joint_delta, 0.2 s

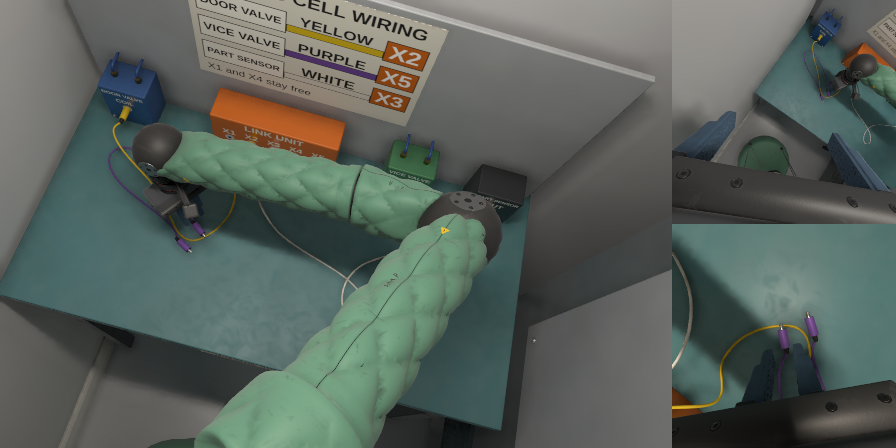R joints 30 62 -57 110 -116 89 30, 564 -402 69, -20 -4 -98, -23 97 0, 23. L joints 170 -5 -146 145 31 -2 -16, 466 -29 528, 36 -24 -90, -36 -93 11, 110. Torso joints 935. Camera 132 -349 1106, 25 -27 -93, -49 -87 12

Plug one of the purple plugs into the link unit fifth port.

R490495495488489485496498
